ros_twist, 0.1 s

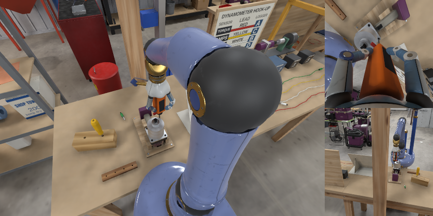R 402 -30 242, 0 -1 -100, 42 -91 1, 40, tips 0 -24 145, 22 15 146, -29 18 145. Base. Camera 10 121 732, 59 -25 -77, -39 -92 0

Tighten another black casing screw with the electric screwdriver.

twist: {linear: {x: -0.005, y: 0.002, z: -0.011}, angular: {x: 0.03, y: 0.06, z: -0.07}}
gripper: {position: 0.026}
thumb: {thumb_x: 0.000, thumb_y: 0.000, thumb_z: 0.000}
index: {index_x: 0.000, index_y: 0.000, index_z: 0.000}
middle: {middle_x: 0.000, middle_y: 0.000, middle_z: 0.000}
cmd_vel: {linear: {x: 0.000, y: 0.000}, angular: {z: 0.00}}
